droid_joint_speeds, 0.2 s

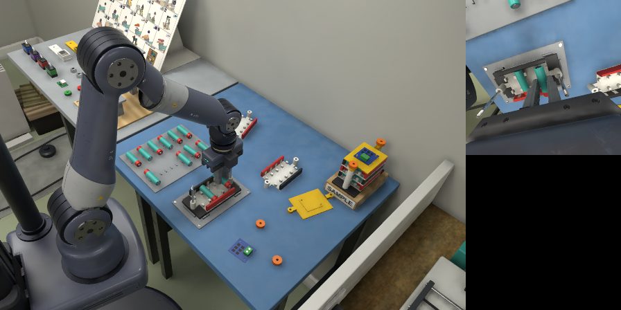R joints -6 26 101 0 52 -98, 442 42 56, 0 0 -100, 97 24 0, 17. Torso joints 520. Base. Camera 72 -612 878, 38 61 -70, 87 -49 4

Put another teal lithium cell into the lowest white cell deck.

[0.00, 0.14, 0.05, 0.00, -0.19, 0.00, 1.00, 0.000, 0.000, 0.000, 0.00]
